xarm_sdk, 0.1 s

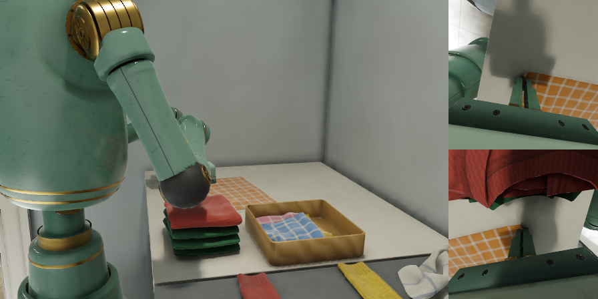R 298 -124 814, 4 3 -100, -96 27 -3, 3. L 357 100 814, 4 0 -100, 96 -27 4, 6. Base. Camera -234 -983 1222, 57 78 -24, 81 -59 1
right.set_servo_cartesian([298.3, -123.8, 813.8, -178.5, 2.2, -105.4])
right.set_gripper_position(21)
left.set_servo_cartesian([357.5, 99.9, 813.9, 177.6, -0.7, 74.3])
left.set_gripper_position(48)
base.move(0.0, 0.0, 0.0)

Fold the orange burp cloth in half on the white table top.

right.set_servo_cartesian([298.6, -123.9, 812.4, -178.7, 2.3, -105.4])
right.set_gripper_position(36)
left.set_servo_cartesian([357.6, 99.8, 811.8, 177.8, -0.9, 74.3])
left.set_gripper_position(56)
